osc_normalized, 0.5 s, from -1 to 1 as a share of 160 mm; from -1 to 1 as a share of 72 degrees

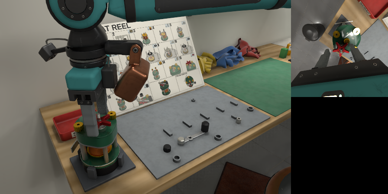R 784 341 151, 0 0 -100, 20 -98 0, 64. Camera 579 667 409, 26 -83 -49, -96 -29 -2

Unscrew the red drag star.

[0.004, -0.020, 0.006, 0.000, -0.003, -0.232, -0.16]
